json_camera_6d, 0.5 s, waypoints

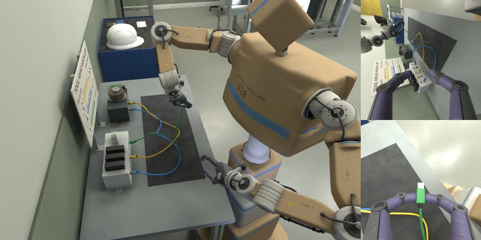R 13 -75 1393, 24 31 92, 90 28 -33, 11, tips 0 -15 129, 0 13 129. L 93 173 988, -50 -14 86, 26 92 30, 36, tips 0 26 146, 0 -26 146. Base. Camera 975, -1 -75 -66
{"right": {"position": [0.013, -0.075, 1.393], "rotation": [0.355, -0.910, 0.215, 0.904, 0.276, -0.328], "gripper": 0.011, "thumb": [0.000, -0.015, 0.129], "index": [0.000, 0.013, 0.129]}, "left": {"position": [0.093, 0.173, 0.988], "rotation": [0.827, -0.375, 0.419, 0.261, 0.916, 0.304], "gripper": 0.036, "thumb": [0.000, 0.026, 0.146], "index": [0.000, -0.026, 0.146]}, "base": [0.000, 0.000, 0.000]}

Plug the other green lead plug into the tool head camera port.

{"right": {"position": [-0.056, -0.132, 1.421], "rotation": [-0.186, -0.948, 0.259, 0.976, -0.147, 0.162], "gripper": 0.000, "thumb": [0.000, 0.002, 0.118], "index": [0.000, -0.012, 0.112]}, "left": {"position": [0.093, 0.172, 0.988], "rotation": [0.827, -0.374, 0.420, 0.262, 0.917, 0.302], "gripper": 0.036, "thumb": [0.000, 0.026, 0.146], "index": [0.000, -0.027, 0.146]}, "base": [0.000, 0.000, 0.000]}
